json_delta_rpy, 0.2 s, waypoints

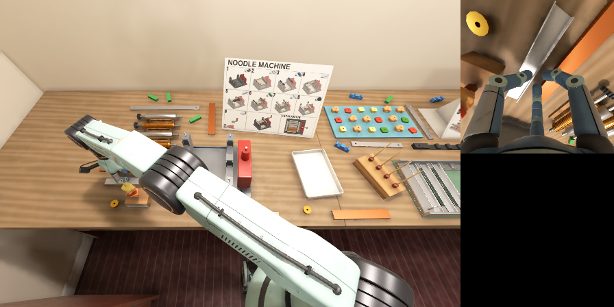R 368 605 32, -1 0 -100, 100 1 -1, 20, tips 0 -18 146, 15 9 146, -15 9 147. Base. Head 0 57. Camera 38 210 696, 54 0 -84, 0 -100 0

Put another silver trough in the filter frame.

{"arm": {"position": {"x": 0.0, "y": 0.0, "z": -17.0}, "thumb": {"thumb_x": 0.0, "thumb_y": 0.6, "thumb_z": 0.1}, "index": {"index_x": -0.4, "index_y": -0.1, "index_z": 0.0}, "middle": {"middle_x": 0.6, "middle_y": 0.1, "middle_z": 0.1}}}
